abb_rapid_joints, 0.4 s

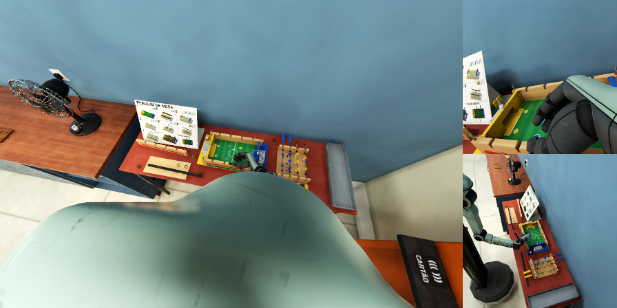R joints 14 -6 86 66 -69 -23, 479 140 122, -14 82 -55, 99 16 0, 21, tips 20 36 149, 27 76 149, 5 77 150, -16 74 145. Torso joints 844. Base. Head 20 62. Camera 90 22 985, 44 16 -88, 34 -94 0
MoveAbsJ [14.3,-6.2,85.8,65.9,-69.1,-23.3], vmax, fine, tool0;
g_MoveTo 20.9;
Set_thumb [19.5,36.4,148.6];
Set_index [27.1,76.2,149.5];
Set_middle [5.4,76.6,149.7];
Set_ring [-16.0,74.3,144.9];
Set_torso [844.4];
Set_base [0.0,0.0,0.0];
Set_head [20.0,62.1];

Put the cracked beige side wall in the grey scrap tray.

MoveAbsJ [14.7,-5.7,83.7,66.6,-68.9,-24.8], vmax, fine, tool0;
g_MoveTo 35.7;
Set_thumb [19.6,29.2,148.5];
Set_index [27.1,82.6,149.4];
Set_middle [5.4,83.1,149.5];
Set_ring [-16.4,83.6,145.3];
